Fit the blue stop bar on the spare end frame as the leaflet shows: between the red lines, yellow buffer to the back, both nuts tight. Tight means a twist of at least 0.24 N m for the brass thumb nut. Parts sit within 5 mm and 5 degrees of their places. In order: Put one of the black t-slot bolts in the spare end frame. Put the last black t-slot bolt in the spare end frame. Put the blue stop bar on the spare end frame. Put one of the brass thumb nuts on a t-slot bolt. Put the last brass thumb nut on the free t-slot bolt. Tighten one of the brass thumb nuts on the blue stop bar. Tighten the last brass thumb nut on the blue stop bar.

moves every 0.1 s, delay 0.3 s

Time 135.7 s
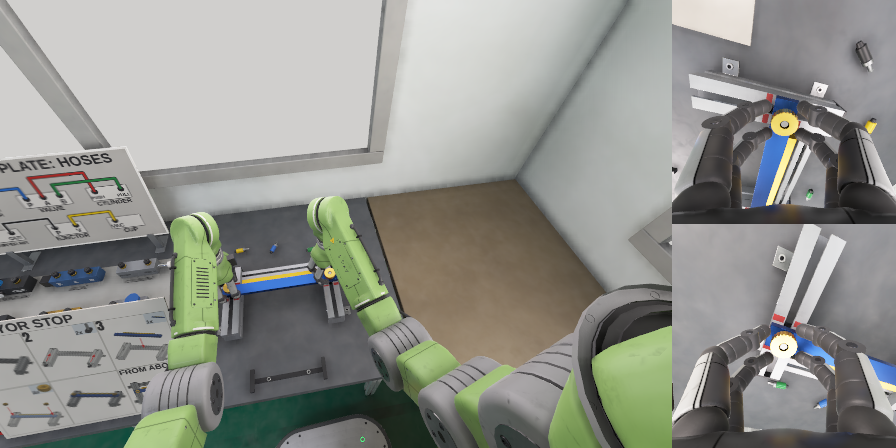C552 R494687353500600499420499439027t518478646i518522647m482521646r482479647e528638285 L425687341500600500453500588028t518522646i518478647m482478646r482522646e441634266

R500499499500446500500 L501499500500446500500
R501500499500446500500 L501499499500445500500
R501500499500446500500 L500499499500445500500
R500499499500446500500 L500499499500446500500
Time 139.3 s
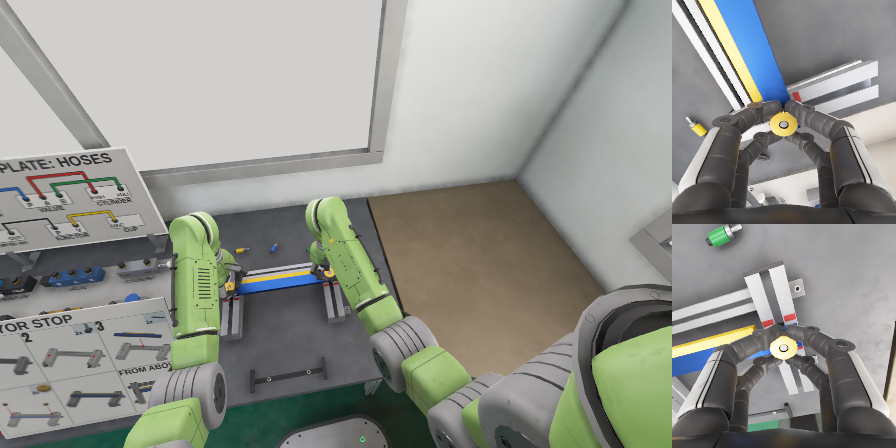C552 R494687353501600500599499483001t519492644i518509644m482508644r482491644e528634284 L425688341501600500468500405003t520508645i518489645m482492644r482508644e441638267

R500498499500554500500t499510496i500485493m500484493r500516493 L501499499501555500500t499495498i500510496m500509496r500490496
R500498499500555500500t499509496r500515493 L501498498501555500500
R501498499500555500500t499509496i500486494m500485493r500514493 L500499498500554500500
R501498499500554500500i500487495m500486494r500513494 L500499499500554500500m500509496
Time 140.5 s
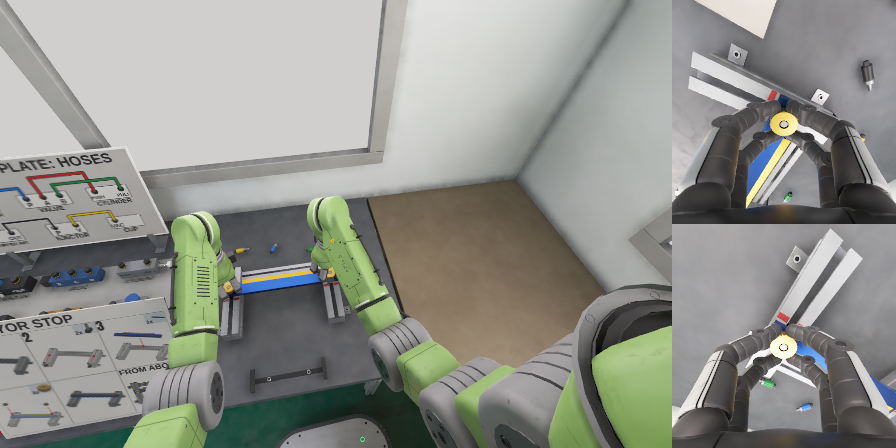C552 R494687353500600500421499439004t519490646i518510646m482510646r482490646e528638285 L425688342500600499451501587005t519510645i518488646m482491645r482509645e441633267

R500499499500554500500t500502499i500498499 L500498498500555500500t499491496i500513494m500513494r500486493
R500499498500554500500r500502499 L500498499500554500500
R501499498500554500500 L500498499500554500500r500487494
R501498498500554500500t499503499i500497499m500495498r500504498 L500498499501554500500t499493497m500512495
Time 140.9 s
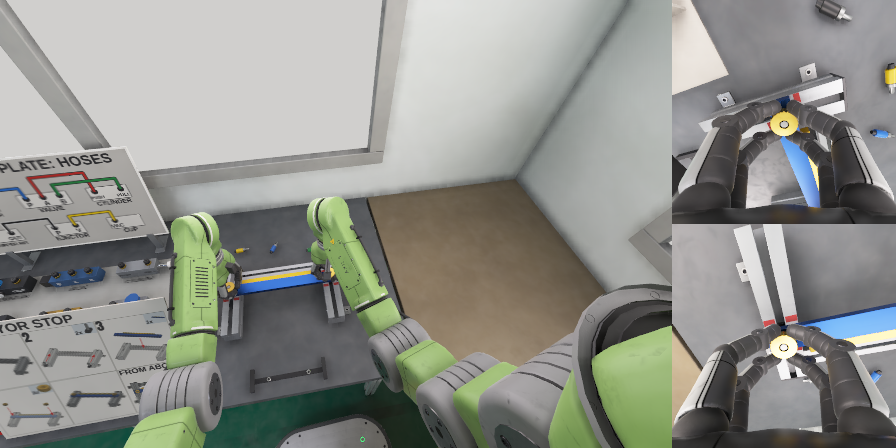C552 R494687353500600500401500511005t519489646i518511646m482510646r482489646e528639285 L425688341500600500526500596005t519510645i518489645m482491645r482509645e441632266

R501499499500555500500i500496499 L501498499501554500500
R500498499500555500500 L500498499500554500500
R500498499500554500500 L500498499500554500500
R501499499500550501500i500497499r500504499 L500498499500550500500i500511495m500510495r500489495
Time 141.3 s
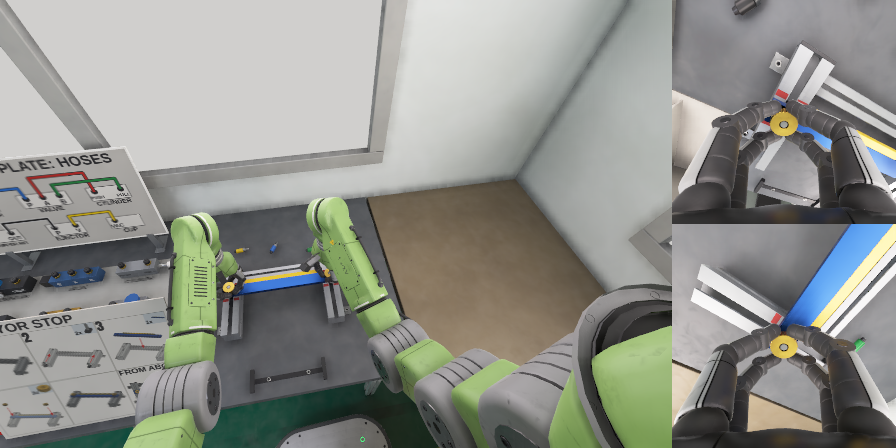C552 R494687353500600500437500577005t519490646i518511646m482510646r482489646e528640285 L425688341500600500586500551004t519509645i518489645m482492645r482509645e441630266

R501498499501543501500r500503499 L501498499501543500500
R500498499501530500500t500502499i500498499m500496499 L501498499500530500500t499494497
R500499499500514500500m500497499 L501498499500515500500i500510496m500509496
R500499499500504500500i500499499r500502499
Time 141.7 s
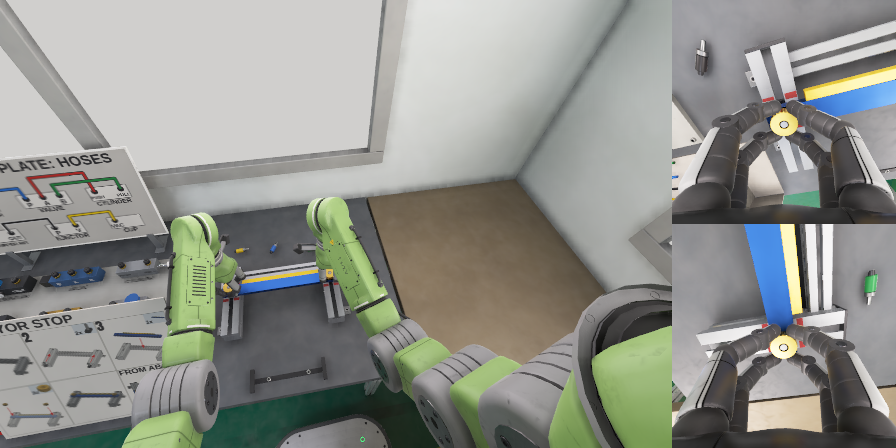C552 R494687353499600500512500599005t519489646i518511646m482510646r482489646e528640285 L425688341500600500597500474004t519509645i518489645m482492645r482509645e441627265

Lm500510495
Li500511495
Ri500497499m500496498r500503499
hold
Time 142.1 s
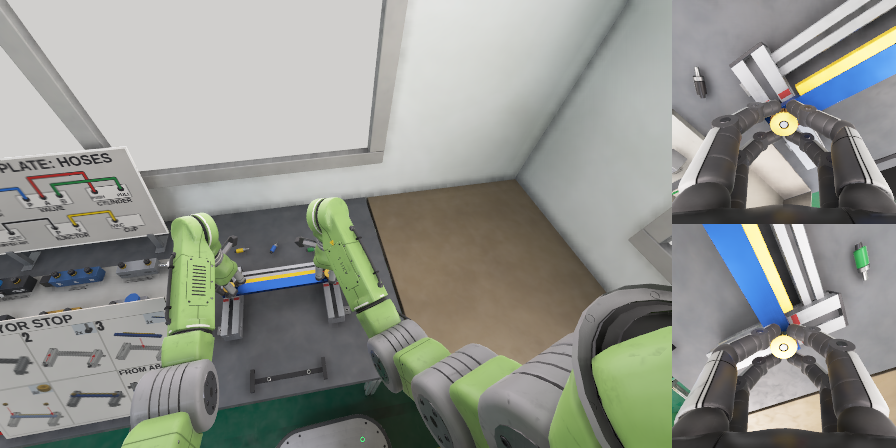C552 R494687353500600501525499597006t519489646i518511646m482510646r482489646e528640285 L425688341500600500592500462005t519509645i518489645m482491645r482509645e441627265

L501497499
hold
R501498499
Lt499493497i500512495m500511495r500488495
hold
Ri500498499m500497499
R500498499500499500500t500501500i500499500m500499500r500501500 L501497499500499500500t499497499i500507497m500505497r500494497
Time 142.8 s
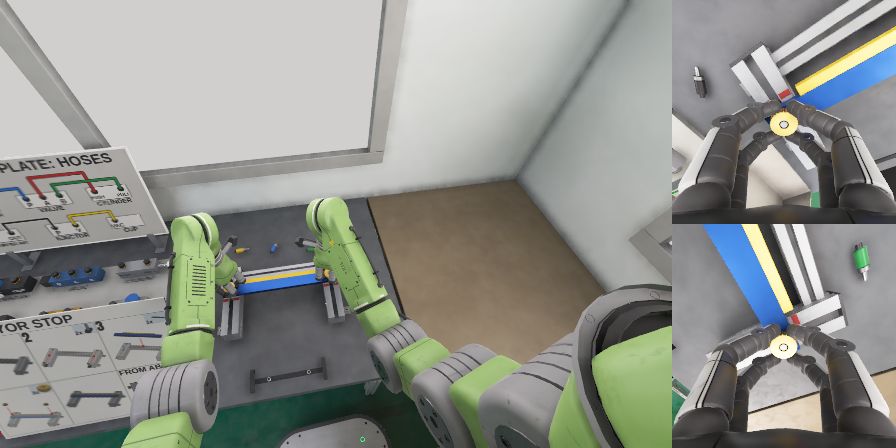C552 R494687353500600501524499597006t519489646i518511646m482510646r482489646e528640285 L425688341500600500592500462005t519509645i518489645m482491645r482509645e441627265

R500498499500498500500t500499500i500501500m500501500r500499500 L501497499500497500500t499506501i500497500m500495500r500504500
R501498499500495500500t500498500i500502500m500501500r500499500 L501497499500495500500t499511501i500490501m500488501r500512501
R501499499500491500500t500498500i500502500m500502500r500498500 L501497499500491500500t499512501i500490501m500488501r500513501
R501499499500481500500t500497500i500503500m500503500r500497500 L501499499500481500500t500509501i500491501m500489502r500512501
R500499498500470500500t500494500i500506500m500507500r500494500 L500501499500470500500t500503501i500496501m500496501r500505501
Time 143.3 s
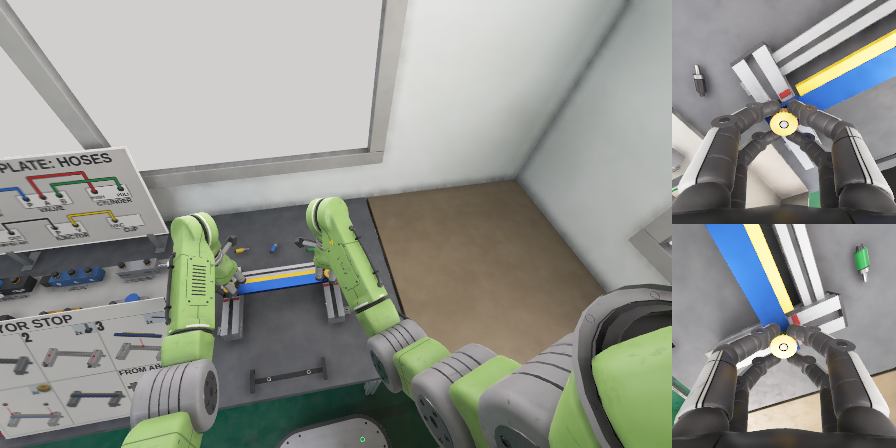C552 R494687353500600501522499597007t519488646i518512646m482511646r482488646e528640285 L425687341500600500593500465009t519513646i518487645m482489645r482511645e441627265

R500499499500459500500t499491500i500509500m500510500r500491500 L500500499500459500500i500499500r500501500
R500500499500451500500t499494500m500511500r500494500 L500499499500451500500t500499500m500501500r500499500
R501500499500446500500i500504500m500505500 L501499499500447500500i500501500
R501500499500445500500i500501500m500501500 L501500499500446500500r500499500
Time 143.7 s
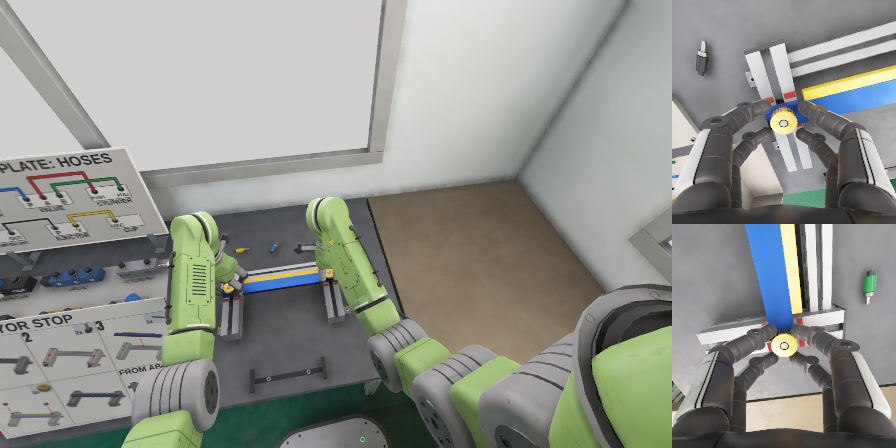C552 R494687353500600501490499599017t519483646i518517646m482516646r482484646e528640285 L425687342500600500600500496029t518523647i518478647m482477647r482523647e441627266

R501499499500446500500 L500500499500446501500t500499500
R501499499500446500500 L500499498500445501500
R501499499500446500500 L501499499500445500500
R500499499500446500500 L501499499500446500500
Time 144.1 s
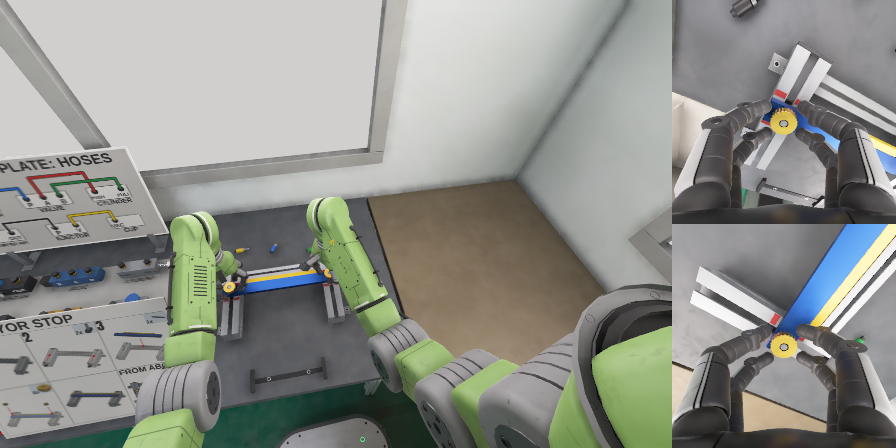C552 R494687353500600500418499558027t519479646i518522646m482522646r482479646e528639285 L425687342500600500569500572028t518522647i518478647m482478647r482522647e441630266

R500499499500446500500 L500499499500446500500
R500499499500445500500 L500499499500446500500
R501499499500445500500 L500499499500446500500
R501499499500446500500 L501499499500446500500
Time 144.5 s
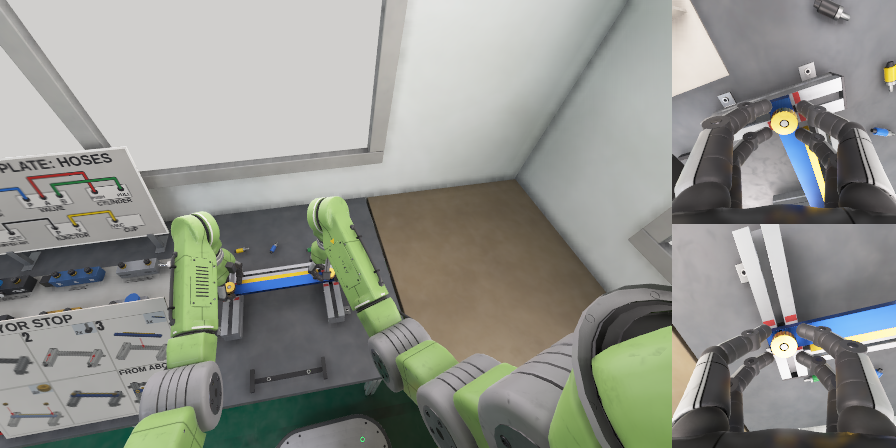C552 R494687353499600500401499485027t519479646i518522646m482522646r482479646e528638285 L425687342500600500499500600027t518521647i518478647m482478647r482522647e441632266

R501500499500446500500 L501499499500446500500
R500500499500446500500 L501499499500446500500
R500499499500446500500 L500500499500445500500
R500499499500446500500 L500500499500446500500
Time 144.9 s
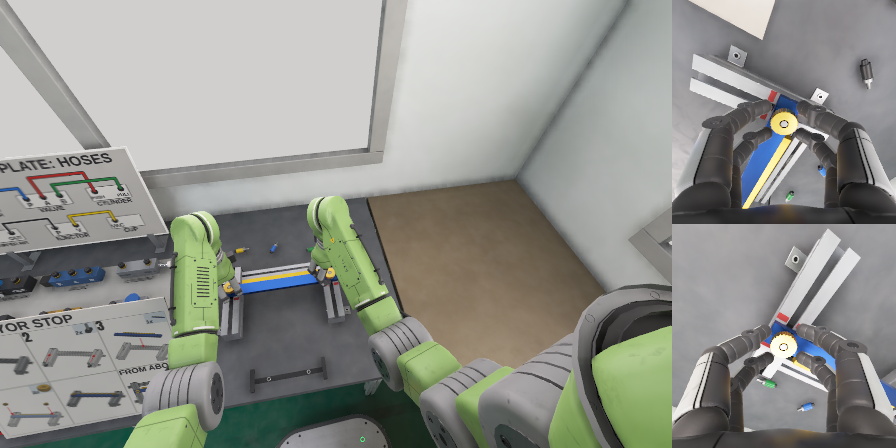C552 R494687353500600499433499426027t519479646i518522646m482522646r482479646e528637285 L425687342500600500437500577027t518521647i518478647m482478647r482522647e441634267

R501499499501445500500 L500499499500446500500
R501499499501445500500 L501499499500446500500
R500499499500446500500e499500501 L501499499500445500500e500500502
R500500499500446500500 L501499499500446500500
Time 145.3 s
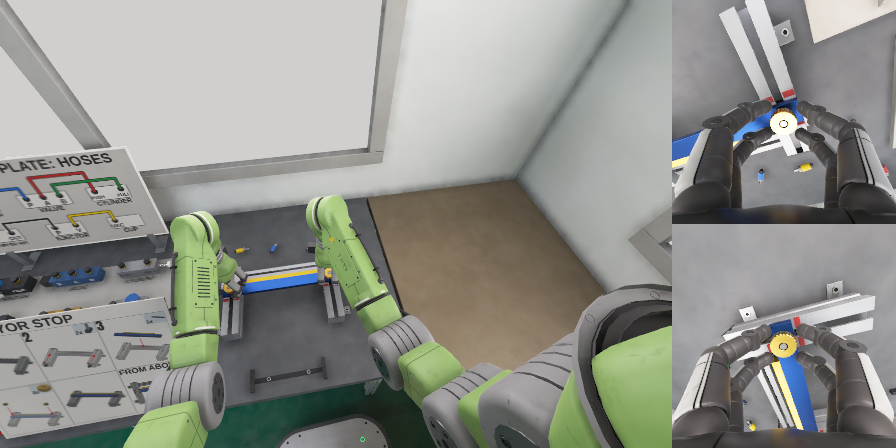C552 R494687353500600499503499400027t519479646i518522646m482522646r482479646e528636285 L425687342500600500401500511027t518521647i518478647m482478647r482522647e441635267

R500499499500446500500 L500500499500446500500
R501499499500446500500 L500499500500446500500
R501499499500445500500 L500499499500445500500
R501499499500446500500 L500498499500446500500
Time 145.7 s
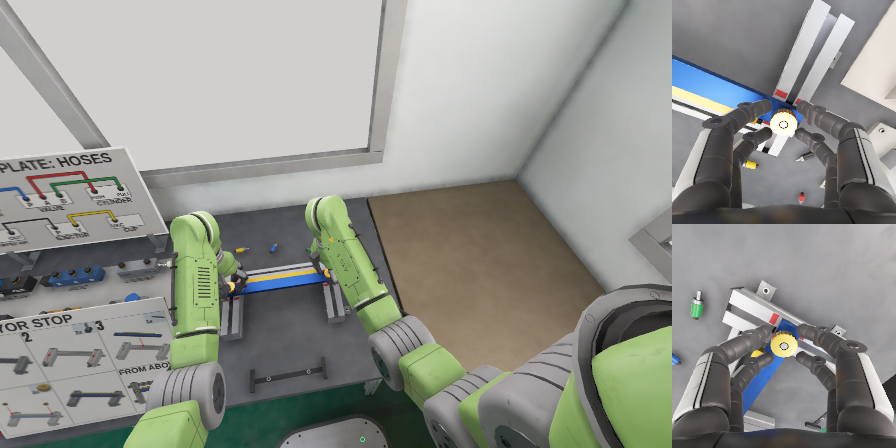C552 R494687353501600500572499431027t519479646i518522646m482522646r482479646e528635285 L425687342500600499421500439027t518521647i518478647m482478647r482522647e441636267

R501499499500446500500 L500499499500446500500
R501499499500446501500 L501500499500446500500
R501500499500446501500 L501499499501446500500
R501500499500447500500 L501499499501447500500
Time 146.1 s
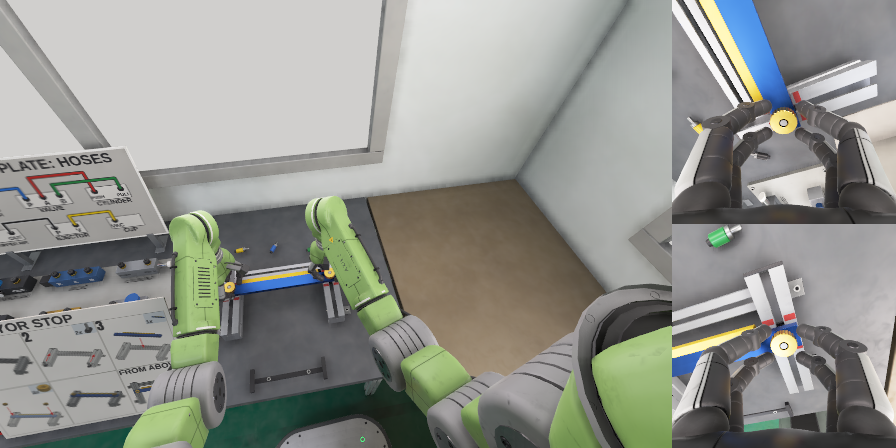C552 R494687353501600500600499501027t519479646i518522646m482522646r482479646e528634285 L425687342500600499486500401027t518521647i518478647m482478647r482522647e440637267

R500499499500453500500 L501499499500453500500
R500499499500462500500 L500499499500462500500
R500499499500478500500 L500499499500478500500
L500500499500492500500
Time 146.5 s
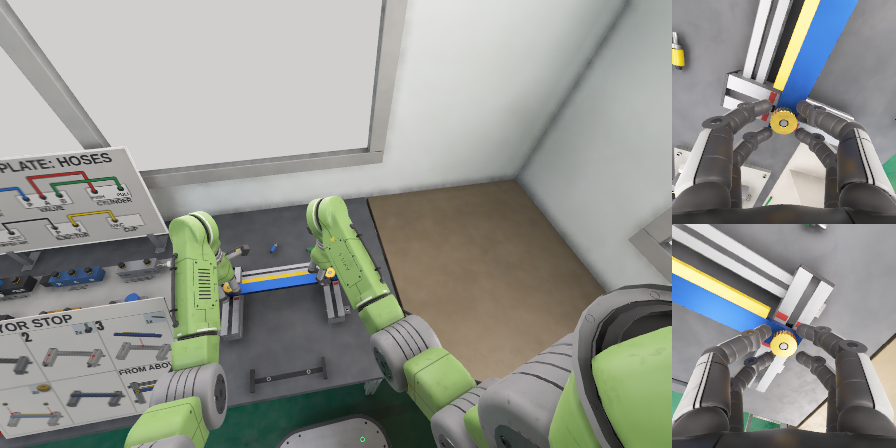C552 R494686353500600500572499570027t519479646i518522646m482522646r482479646e529632284 L425687342501600500558500419027t518521647i518478647m482478647r482522647e440639267

R501499499500499500500 L501499499
L501499499
hold
hold
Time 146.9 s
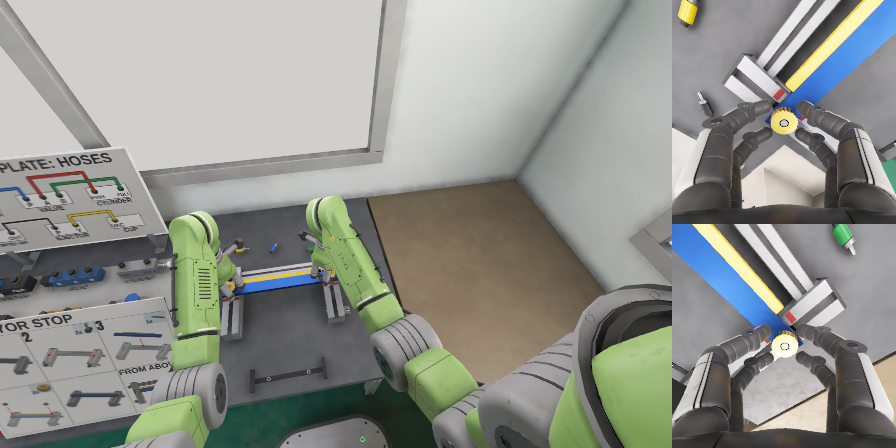C552 R494686353500600500551500586027t519479646i518522646m482522646r482479646e529631284 L425687342500600500578500437027t518521647i518478647m482478647r482522647e440639267

hold
R500500499 L500500499
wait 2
R501500500
hold
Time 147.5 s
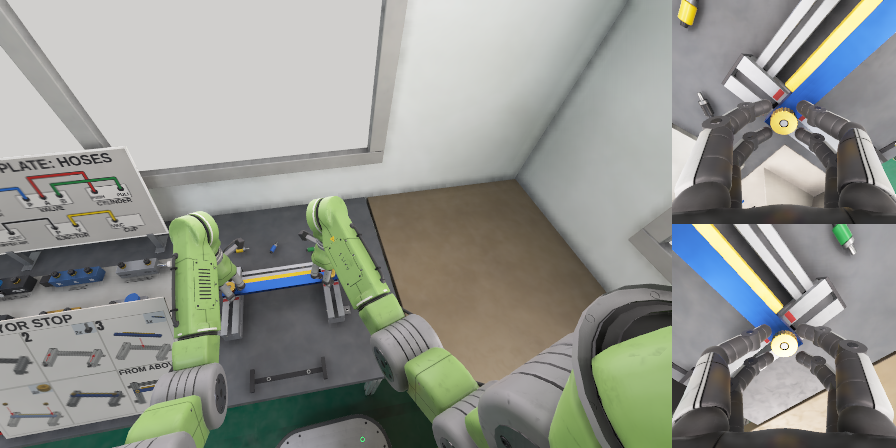C552 R494687353500600500551500586027t519479646i518522646m482522646r482479646e529631284 L425687342500600500578500437027t518521647i518478647m482478647r482522647e440639267

hold
R500499498500501500500t500505500i500495500m500496500r500505500 L500500499500501500500t500494500i500505500m500505500r500494500
R500500498500502500500t500509500i500490500m500490500r500509500 L500500499500502500500r500490500
R500500499500503500500t500506499i500491498m500491498r500509498 L500500499500503500500t500494500i500505500m500505500r500495500
R501500500500503500500t500501500i500499500m500500501r500501500 L501499499500503500500t500495500i500505500m500501500r500495500
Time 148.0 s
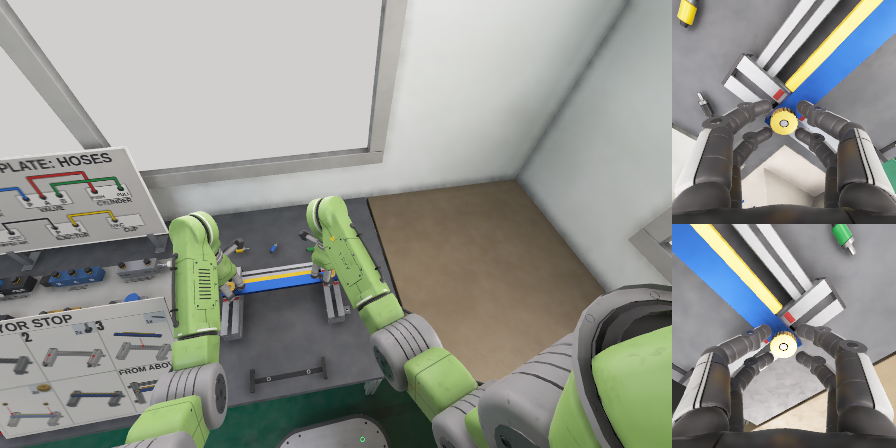C552 R494687353500600500551500586025t519480646i518521646m482521646r482480646e529631284 L425687342500600500577500437025t518520647i518479647m482479647r482521647e440639267

R501499499500505500500t500502501i500497501m500501501r500502501 L501499499500505500500t500499500i500505500r500497500
R501499499501509500500t500508498i500490497m500490497r500510497 L501500499500509500500t500491496i500513495m500516494r500486494
R501500499501519500500t500518492i500475488m500474488r500525488 L501500499500519500500t500482491i500525487m500528487r500474487
R501500499500530500500t500515492i500478488r500522488 L501499499500529500500t500487494i500518491m500522491r500481491
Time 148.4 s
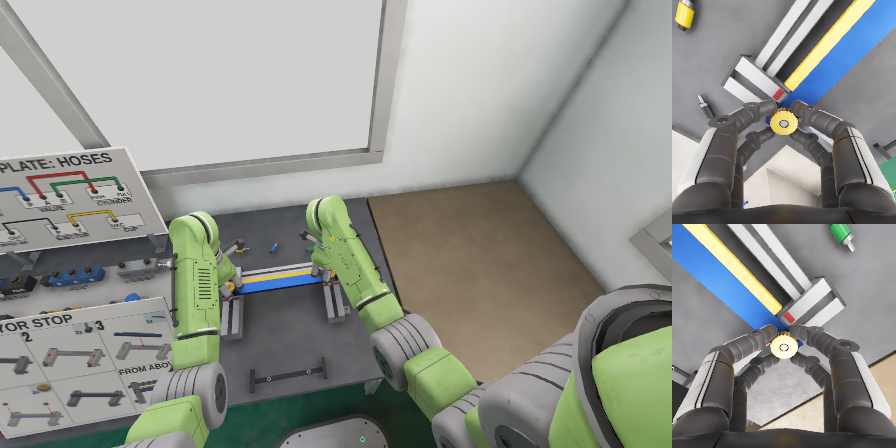C552 R494687353500600500554500584013t519485646i518515646m482516646r482486646e529631284 L425687342501600500575500434013t518514647i518485647m482481647r482514647e441639267

R500498499500541500500t500512495i500482492m500483493r500518492 L501498499501541500500t500491496i500515493m500512495r500486493
R500498499500549500500t499510495i500484493r500517492 L501498499501549500500t499492497i500514494m500509496r500487494
R500498499500553500500t499511495i500483492m500483492r500518492 L501498499500553500500m500510496r500486494
R501499499501554500500 L501499499500554500500t499490496i500516493m500512495r500485493
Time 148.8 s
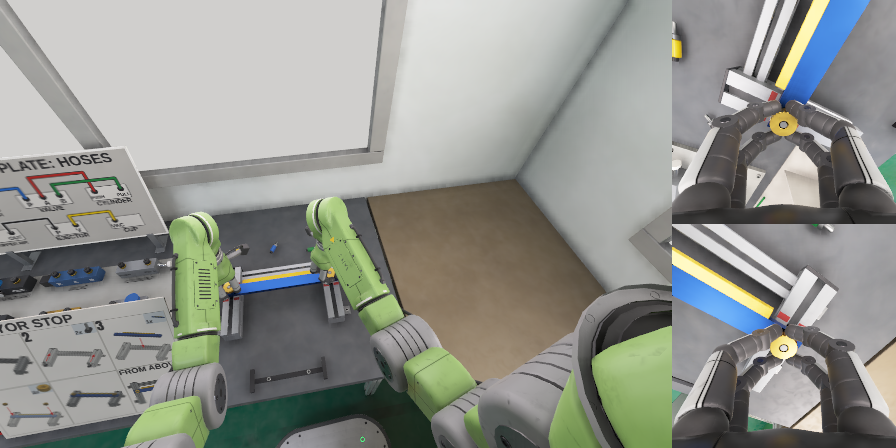C552 R494687353501600500578499562002t519491645i518509644m482509644r482491645e529632284 L425688341501600500551500414004t519509645i518489645m482491644r482508645e441639267

R501499499501554500500 L501499499500555500500t499490495i500517492r500484492
R501499499500554500500t499509496i500485493m500486493r500515493 L501498499500555500500i500516493r500484493
R501499500500555500500t499508497i500487494m500487494r500513494 L501499499500554500500t499491496i500514494m500511496r500486494
R501499499500555500500t499507497i500488495m500489495r500512495 L501499499500554500500t499492497i500513495m500510497r500488495
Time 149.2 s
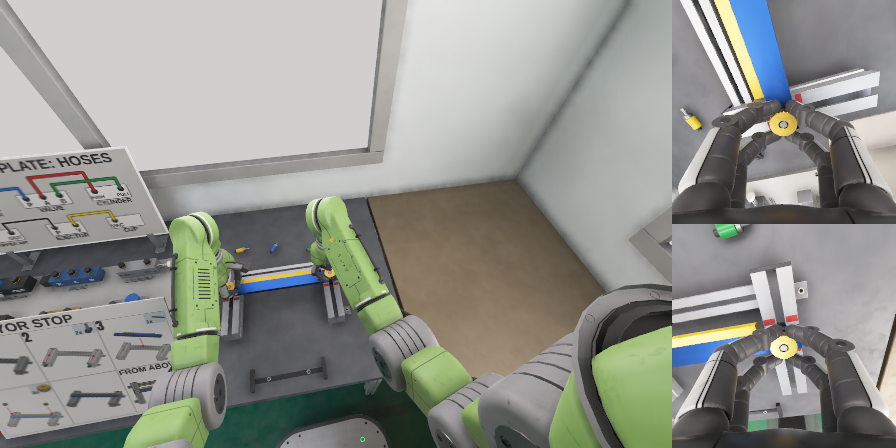C552 R494687353501600500600499493002t519491645i518509645m482509645r482491645e528633284 L425688341501600500478500402004t519509645i518489645m482490644r482508645e441638267

R501499499500554500500t499507497i500489495r500511495 L501498499500554500500t499493497m500509497
R501499499500554500500t499506497i500491496m500491496r500510495 L501498499500555500500i500512496m500508497r500489496
R501499499500554500500t499505498i500492497m500492497r500509496 L501499499500554500500t499495498i500510496m500506498r500491497
R501499499500554500500 L501499499500554500500t499496498i500508496m500504498r500493497
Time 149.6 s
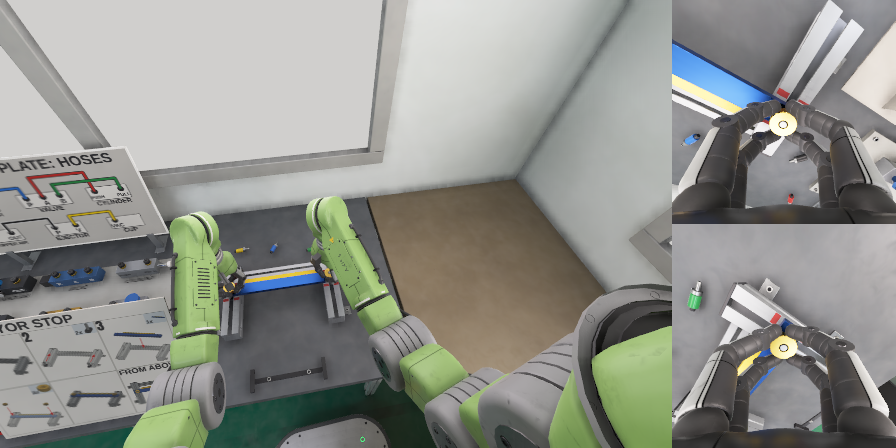C552 R494687353501600499566499425003t519491645i518510645m482509645r482490645e528635285 L425688341500600499416500446004t519509645i518488646m482490645r482508645e441637267

R501499499500554500500 L501499499500554500500t499498499i500506497m500502499r500495498
R501499499500555500500r500509497 L501499499500554500500t499499499i500504498m500501499r500497498
R501499499500554500500i500492497m500492497r500508497 L501499499501554500500m500501500
R501499499500554499500t500505498i500493497m500493497 L500499499501554500500t499497499i500507498m500503499r500494498
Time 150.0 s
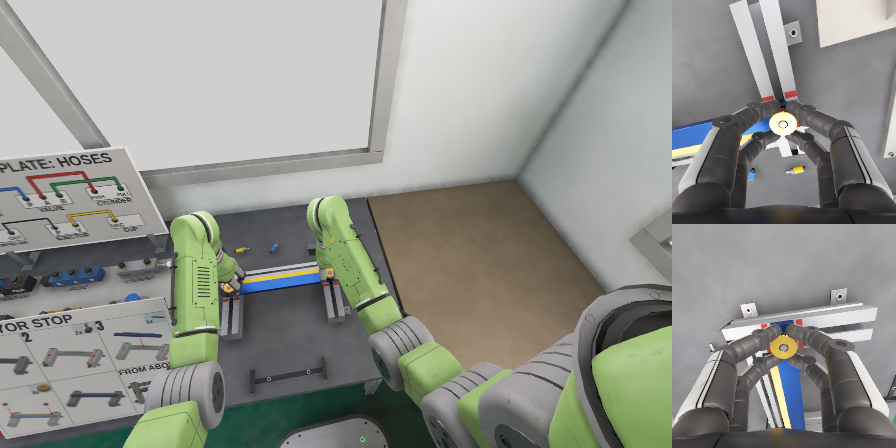C552 R494687353500600499486499401004t519490646i518510645m482510645r482490645e528637285 L425688342500600499404500529006t519510646i518488646m482489645r482509646e441635267

R501499499500554499500t500504498 L500498499500554500500t499494498i500511496m500507497r500490496
R500499499500554500500i500494497m500494497r500507497 L500499499500554501500t499492497i500514495m500510496r500487495
R500499499500554500500 L501499499501555500500t500496498i500509496m500506498r500492497
R501499499500554500500 L501499499500554500500t500498499i500505498m500503499r500496498
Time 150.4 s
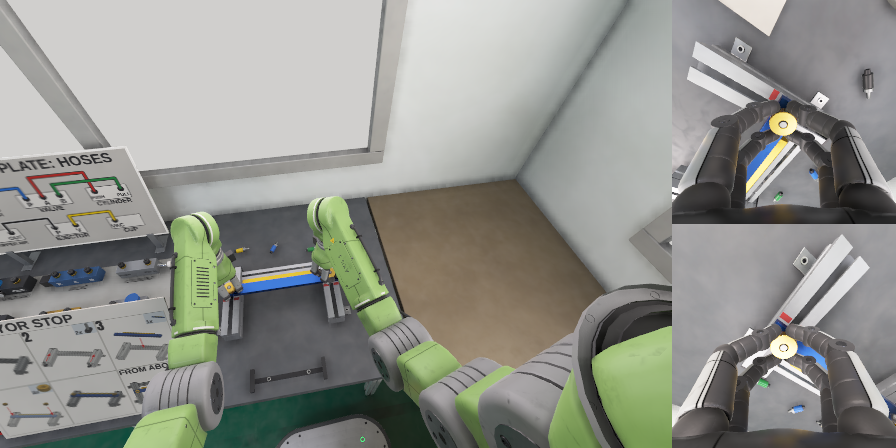C552 R494687353500600499427500432004t519490646i518510645m482510645r482490646e528638285 L425688342500600500443500582006t519510646i518487646m482489646r482509646e441634266

R501499499500555500500t499506498i500491497m500491497r500509497 L500499499500554500500m501502499
R501499499500555500500i500489496m500489496r500511496 L500499499500554500500
R500498499500554500500t499507497r500511495 L500499499501554500500t499497499i501507498m501503499r501494498
R500499499500554500500i500490496m500490496r500511495 L500499499501554500500t499496499i501509497m501505499r501492497
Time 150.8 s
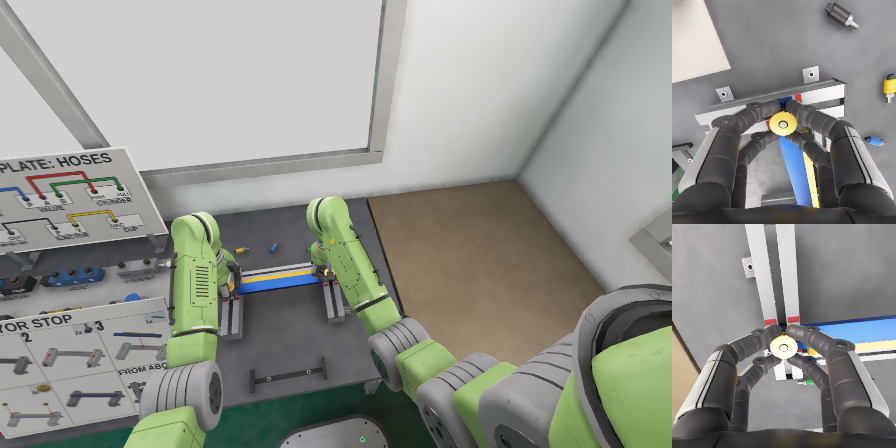C552 R494687353500600500400500502004t519490645i518510645m482510645r482490645e528639285 L425688342500600500516500599006t519510646i518488646m482489645r482509646e441632266

R500499499500554500500t499505498i500493497m500492497r500508497 L500499499500555500500t499495498m501505498
R501499499500554500500t499504499i500494498m500494498r500506498 L500499499500555500500i501508497m501505498r501492497
R501499499501554500500t499503499i500495498m500495498 L500499499500554500500t499497499i501506498m501503499r501494498
R501499499501553500500t500503499i500496499m500496499r500505499 L500499499500553500500t499498499i501504498m501501500r501496498
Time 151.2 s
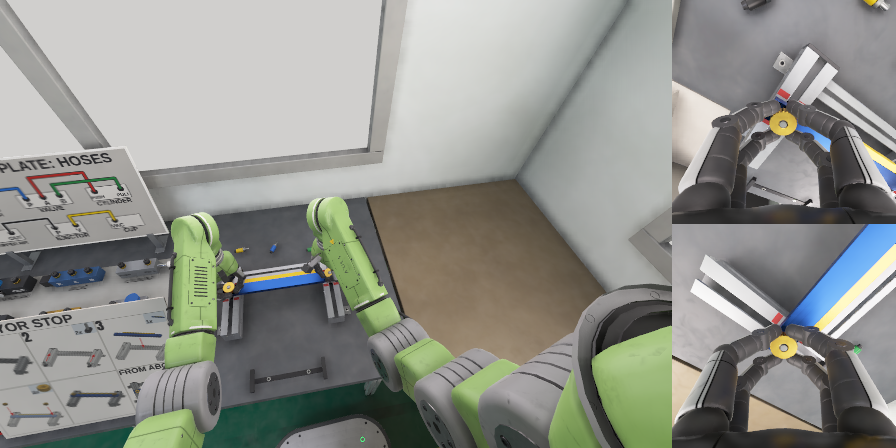C552 R494687353500600500430500571003t519490646i518510645m482510645r482490646e528639285 L425688342500600500580500559006t519510646i518488646m482489646r482509646e441630266

R500499499500547500500t500502499i500498499m500497499r500503499 L500499499500547500500t499501500i501501500m500498501r501499500
R500499499500538500500t500501499i500499499m500498499r500502499 L501499499500537500500i501501500m500498501
R500499499500522500500i500499499m500499499 L501499499500522500500i501502499m500499500
Rt499500500i500499500m500499500r500501500 Lt500498499i501505498m500501499r500496498
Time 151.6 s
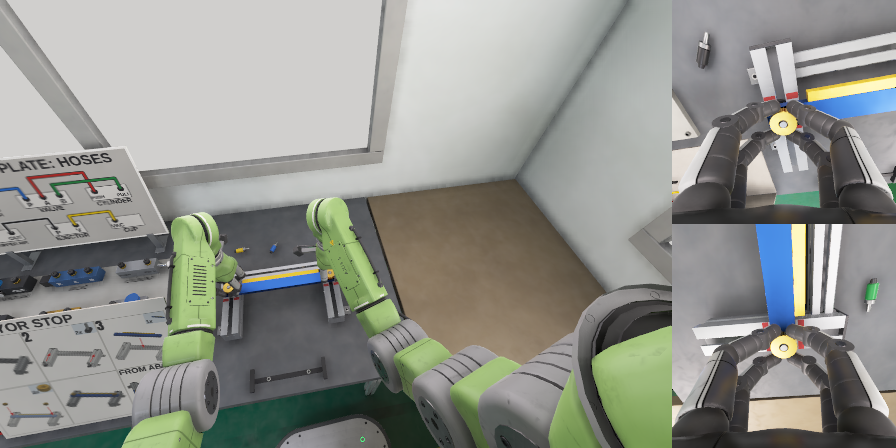C552 R494687353500600500505500600005t519490646i518511646m482511646r482489646e528640285 L425688342500600500598500480007t519510646i518487646m482489646r482510646e441627266

Rt499502500i500496499m500496499r500504499 Lt500497499i501506498m500502499
Rt499503499i500495498m500494498r500505498 Li501506498r500495498
Rt500503499i500496499m500496499r500504499 Lt500498500i501504499r500496499
Rt500501500i500499500m500499500r500501500 L500498500501499500500t500499500i500501500m500501500r500499500
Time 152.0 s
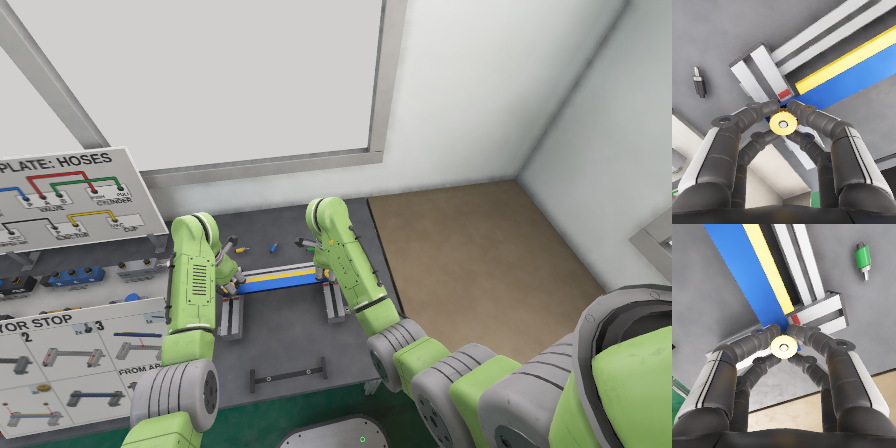C552 R494687353500600500524500597006t519489646i518511646m482511646r482489646e528640285 L425688341500600500592500462007t519510646i518487646m482488646r482509646e441627266

R501499499500498500500t500499500i500501500m500501500r500499500 L500498500501498500500t500501500i500499500m500499500r500501500
R501499499500495500500t500498500i500502500m500502500r500498500 L500499499500495500500t500502500i500499500m500498500r500502500
R501499499500491500500t500497500i500503500m500503500r500498500 L500499499500491500500t500503500i500498500m500497500r500502500
R500498499500481501500t500497500i500503500m500504500r500497500 L501498499500480500500t500503500i500497500m500497500r500503500
R500499499500469501500t500493500i500507500m500507500r500493500 L501498499500468500500t499507500i500494500m500493500r500508500
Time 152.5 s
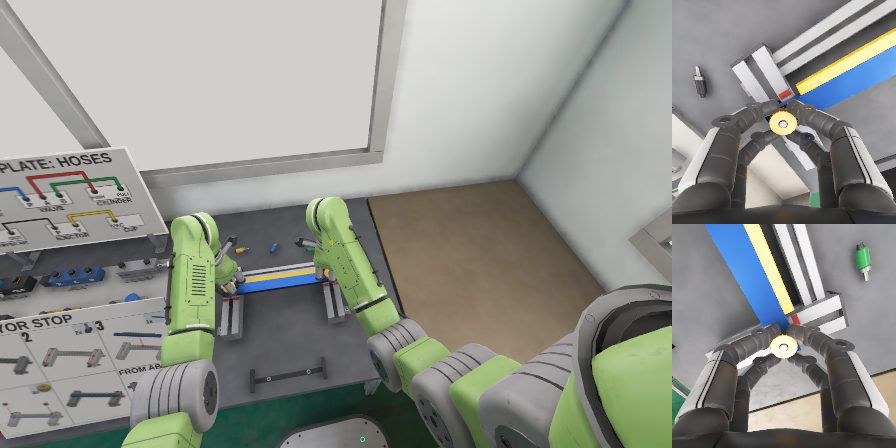C552 R494687353500600500523500597006t519489647i518511646m482512646r482489647e528640285 L425687342500600501593500463008t519511646i518487647m482488646r482510646e441627266

R501499499501456500500t499491500i500509500m500510500r500490500 L501499499500456500500t499509500i500491500m500493501r500511500
R501499499501448500500t499494500i500507500m500507500r500493500 L500500499500448500500t499506500i500494500
R501500499500444500500i500503500m500503500 L500500499500444500500t500503500i500498500r500504500
R500499500500443500500 L501499499500443500500
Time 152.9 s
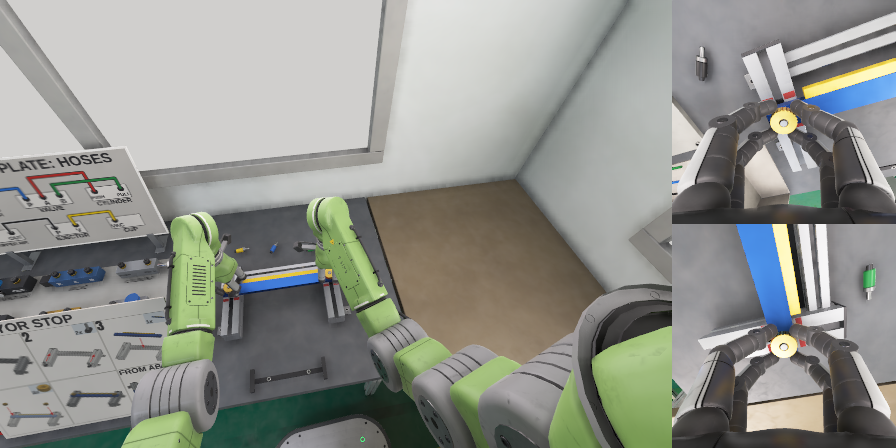C552 R494687353499600500496500600014t519485646i518515646m482516646r482485647e528640285 L425687342500600500599500489016t519515646i518483647m482484646r482514646e441627266

R500499499500443500500 L501499499500443500500
R500499499500443500500 L501499499500443500500
R501500499500443500500 L500499499500443500500
R501500499500443500500 L500499499500443500500
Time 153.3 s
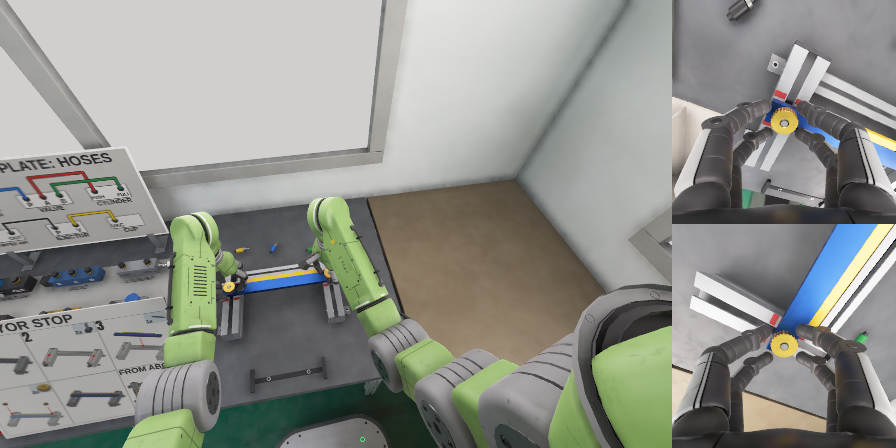C552 R494687354499600500428499569027t518479647i518522646m482522646r482478647e528639285 L425687342500600500579500562027t518521646i518478647m482479647r482522646e441630266

R501499499500443500500 L500500499500443500500
R500499499500443500500 L501499499500443500500
R500499499500443500500 L501499499500443500500
R500499499500443500500 L501500499500443500500
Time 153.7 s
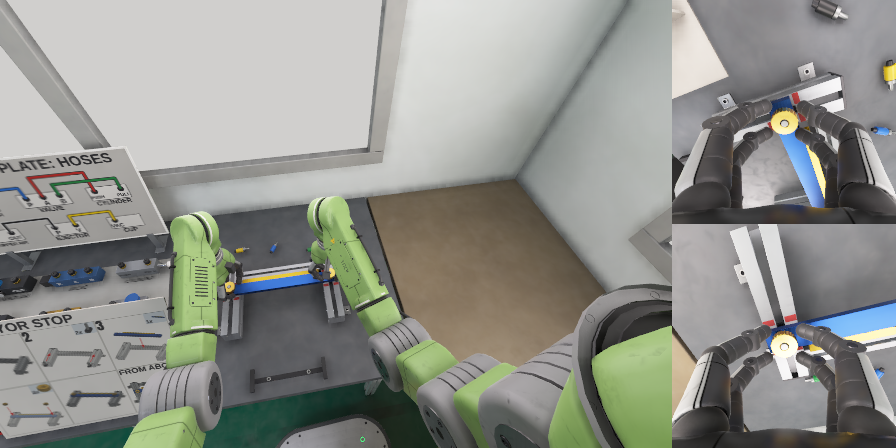C552 R494687353499600500400499495027t518479647i518521646m482522646r482478647e528638285 L425687342500600500510500600027t519521646i518479647m482479647r482522646e441632266

R501499499501443500500 L500500499500443500500
R501500499501443500500 L500499499500443500500
R501500499500443500500 L500499499500443500500
R500499499500443500500 L501499499500443500500
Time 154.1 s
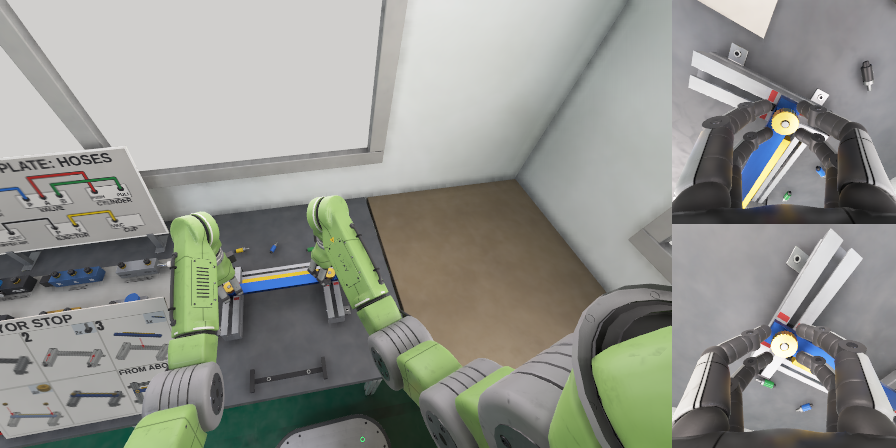C552 R494687353500600499443499418027t518479647i518522646m482522646r482478647e528637285 L425687342500600500427500568027t519521646i518479647m482479647r482522646e441634267

R500499499500443500500 L501499499500442500500
R500499499500443500500 L501499499500442500500
R501499499500443500500 L500499499500443500500
R501499499500443500500 L500500499500443499500
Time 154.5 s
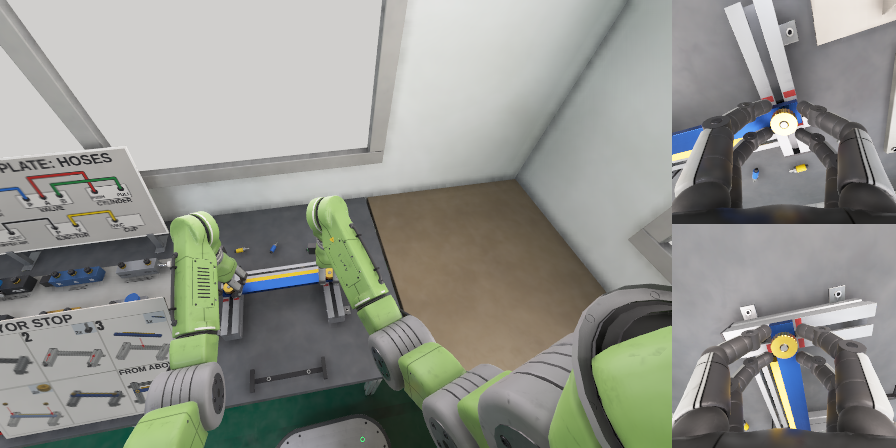C552 R494687353500600499510499401027t518479647i518521646m482522646r482478647e528636285 L425687342500600500400500504027t519521646i518479647m482479647r482522646e441636267

R501499499500443500500 L500499499500443500500
R501500499500443501500 L500499499500443500500
R500499499500444501500e500502500 L501499499500443500500e500500501
R500499499501444500500 L501499499500443500500
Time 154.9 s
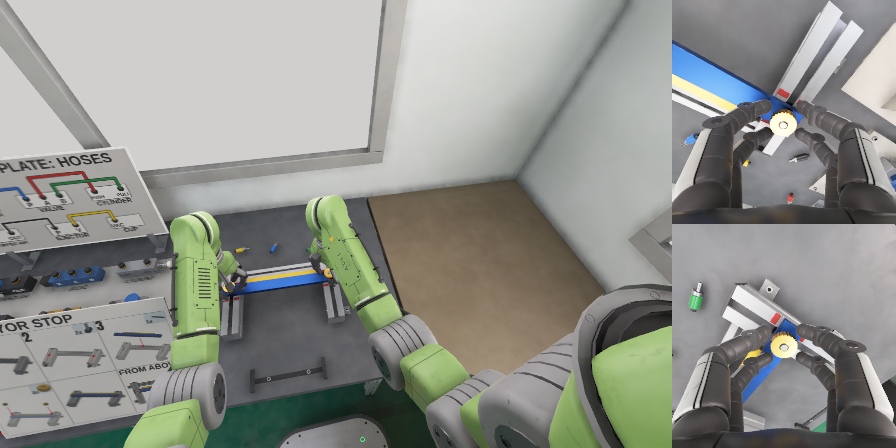C552 R494687353501600499579499439027t518479647i518521646m482522646r482478647e528634285 L425687342500600500429500430027t519521646i518479647m482479647r482522646e441637267

R500499499501443500500 L501499499500443500500
R501499499500444500500 L500499499500444500500
R501500499500451500500 L500499499501451500500
R501499499500461500500 L500500499500461500500
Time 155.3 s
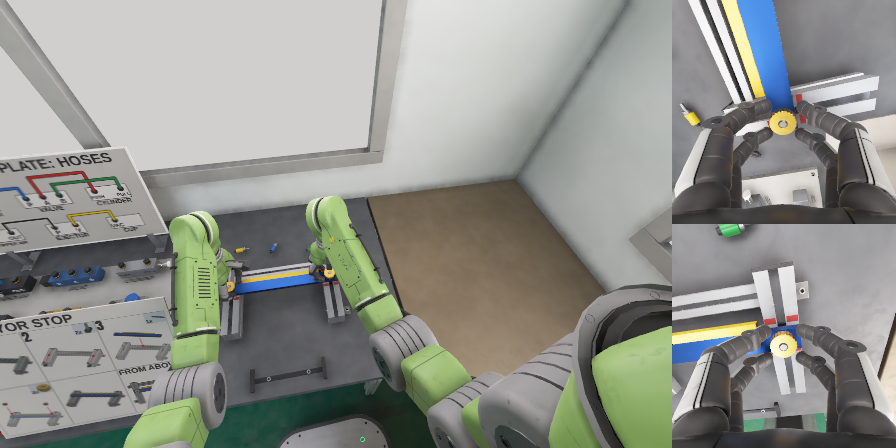C552 R494687353501600500599499515027t518479647i518521646m482522646r482478647e528634285 L425687342500600500502500400027t519521646i518479647m482479647r482522646e441638267

R501499499500477500500 L501499499500477500500
R501499499500491500500 L501499499500491500500
hold
hold
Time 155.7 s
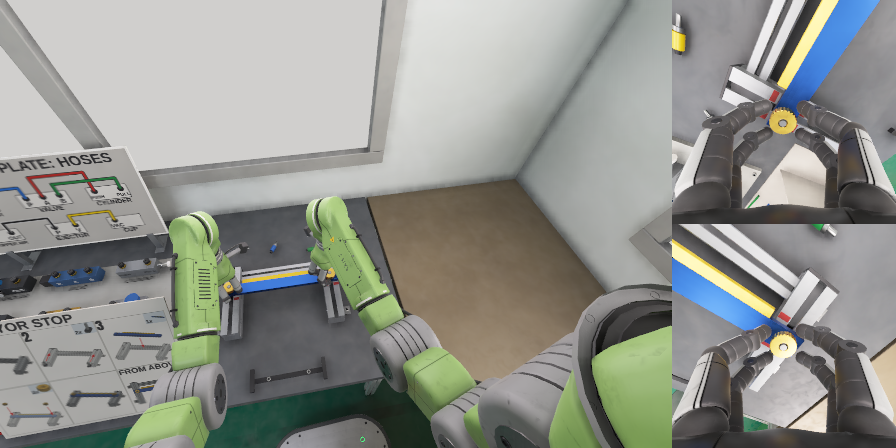C552 R494687353500600501566499575027t518479647i518521646m482522646r482478647e529632284 L425687342500600500566500425027t519521646i518479647m482479647r482522646e440639267

Rt500503500i500498500m500498500r500503500 Lt500498500i500503500m500503500r500498500
Rt500505500i500492500m500493500r500505500 Lt500492500i500505500m500505500r500492500
Ri500494500m500490500r500505500 Lt500496500i500505500m500505500r500490500
Rt500505500i500495500m500496500r500505500 Lt500495500i500505500m500506500r500496500
Rt500505500i500495500m500496500r500505500 Lt500496500i500505500m500505500r500496500
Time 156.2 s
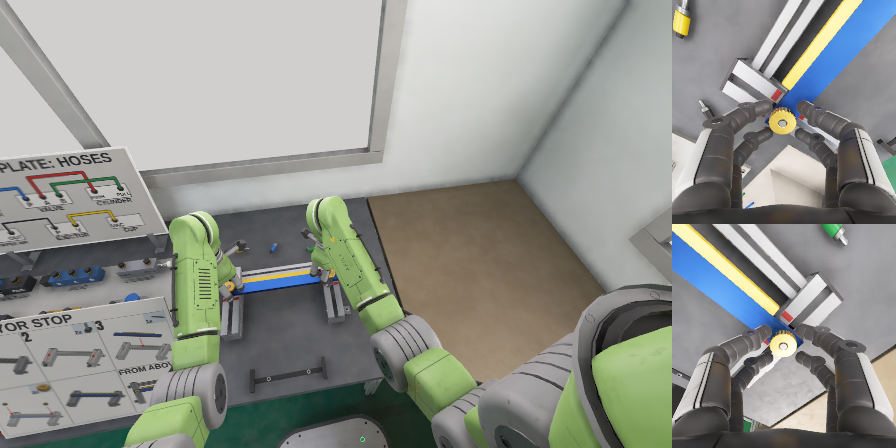C552 R494687353500600501560499580024t518480646i518521646m482521646r482479647e529632284 L425687342500600500572500430024t519520646i518480647m482480647r482521646e441639267

Rt500502500i500499500m500500501r500503500 Lt500497499i500505498m500505498r500496498
Rt500509496i500487494m500486494r500514494 Lt500490496i500517493m500516493r500483493
Rt500514493i500480490m500479490r500520490 Lt500483492i500525487m500525487r500474487
R500500499500501500500t500510495i500485493m500484493r500514493 Lt500482491i500526486m500525487r500474487
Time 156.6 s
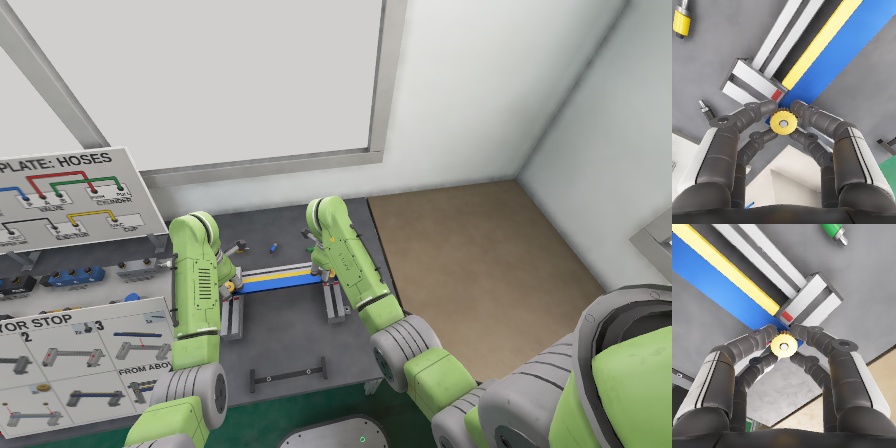C552 R494687353500600501560499580012t518486647i518514647m482514646r482485647e529632284 L425687342500600500571500430012t519513646i518485647m482486647r482514646e441639267

R500499499500504500500t500509496i500485493m500485493r500514493 L500499499500504500500i500523487m500522488r500477488
R500499499500510500500t500511495i500482492m500483492r500517492 L500499499500510500500t499485493i500522489m500520490r500479490
R501499499500521500500 L501499499501520500500t499487494i500520490m500518491r500481491
R501499499500532500500i500483492 L501499499501530500500t499488495i500519491m500516492r500482492
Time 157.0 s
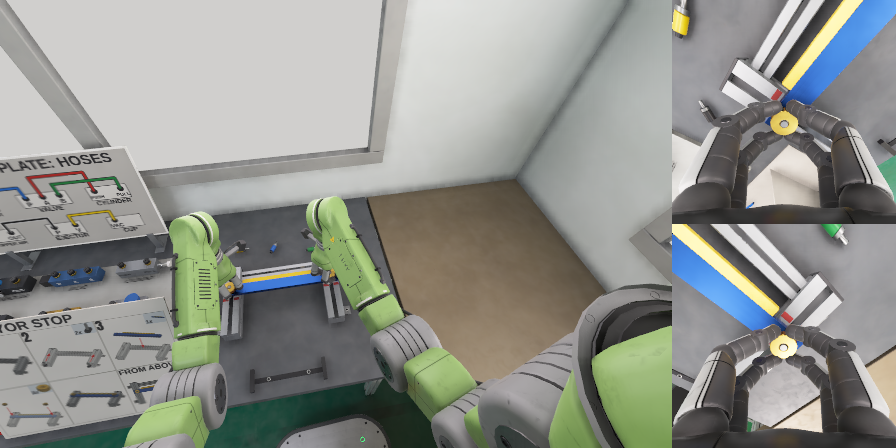C552 R494687353501600500561499579004t519489645i518510644m482509644r482490645e529632284 L425687341500600500571500430003t519509645i518490645m482492644r482508644e441639267

R500499499500544500500t499512495i500483492m500482492r500518492 L501499499500541500500t499490495i500517492m500515493r500484492
R500499499501553500500 L501499499500549500500t499491496i500515493m500512494r500486493
R500499499501557500500t499513494i500480490m500480490r500520490 L501499499500553500500t498493497i500513495m500510496r500488495
R500499499500557500500i500479489m500478488r500521489 L501499499500553500500t498494498i500512496m500509497r500490496
